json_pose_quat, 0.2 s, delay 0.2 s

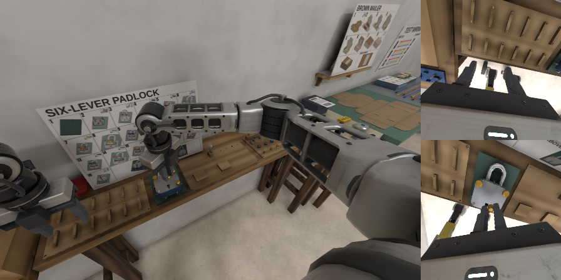R 460 -47 82, 0 0 -100, 58 -81 0, 14. L 412 207 92, 0 0 -100, 6 -100 0, 61. Base. Camera 117 -36 488, 70 -32 -64, -42 -91 0
{"right": {"position": [0.460, -0.047, 0.082], "rotation": [0.000, 0.952, 0.307, 0.000], "gripper": 0.014}, "left": {"position": [0.412, 0.207, 0.092], "rotation": [0.001, -1.000, -0.030, 0.001], "gripper": 0.061}, "base": [0.000, 0.000, 0.000]}

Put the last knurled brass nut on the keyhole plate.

{"right": {"position": [0.442, -0.007, 0.072], "rotation": [-0.002, 0.886, 0.464, -0.003], "gripper": 0.000}}
